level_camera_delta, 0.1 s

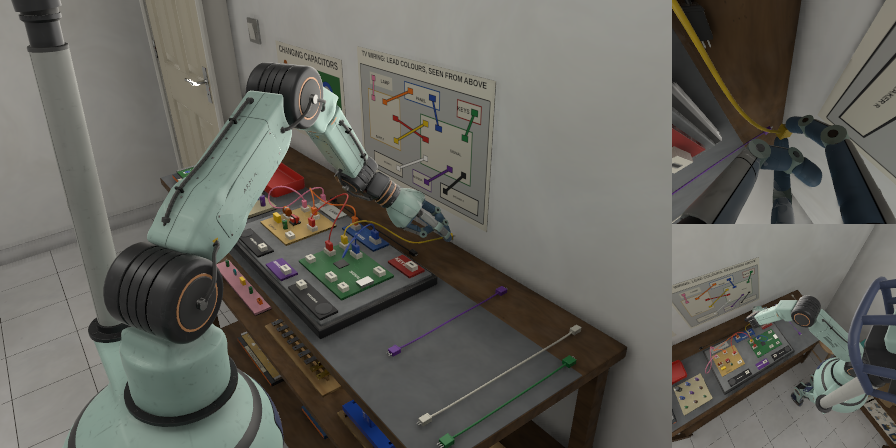R 195 672 1112, 76 64 -10, 65 -76 -2, 22, tips 0 28 102, 13 3 146, -14 4 146. Base. Camera 758, -4 49 87, 100 8 0

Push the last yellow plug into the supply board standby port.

R481476505494470493485t500500499i489498495m511498495 B500500500
